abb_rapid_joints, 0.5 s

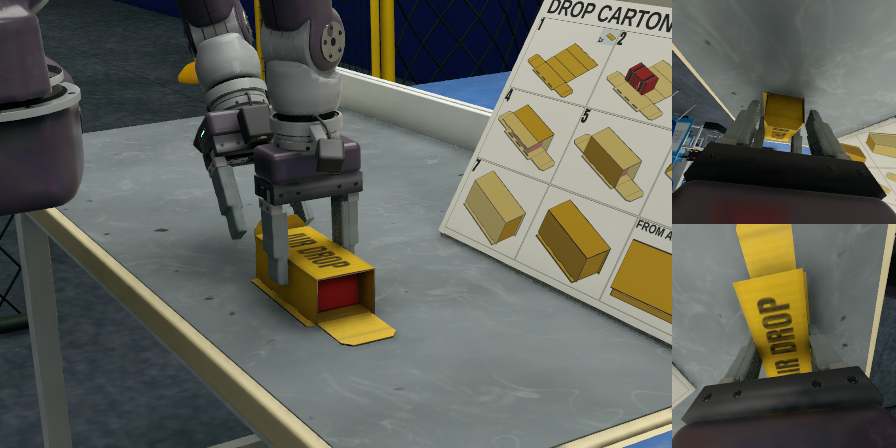R joints -27 45 23 99 0 13 -60, 387 -19 34, 0 0 -100, -100 4 0, 62. L joints 3 23 67 73 63 40 -153, 388 77 54, -3 -58 -82, 100 -4 0, 66. Torso joints 773. Base. Camera -74 -965 416, 44 84 -31, 88 -47 -3
T_ROB_R: MoveAbsJ [-27.5,45.3,22.9,98.8,-0.2,13.1,-60.3], vmax, fine, tool0;
T_ROB_R: g_MoveTo 62.3;
T_ROB_L: MoveAbsJ [2.8,23.1,67.1,73.0,63.5,40.0,-153.3], vmax, fine, tool0;
T_ROB_L: g_MoveTo 65.7;
Set_torso [772.6];
Set_base [0.0,0.0,0.0];

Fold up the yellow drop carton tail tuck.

T_ROB_R: MoveAbsJ [-27.5,45.2,23.0,98.9,-0.3,12.7,-60.1], vmax, fine, tool0;
T_ROB_R: g_MoveTo 59.7;
T_ROB_L: MoveAbsJ [5.7,25.9,68.1,70.0,65.1,44.7,-157.3], vmax, fine, tool0;
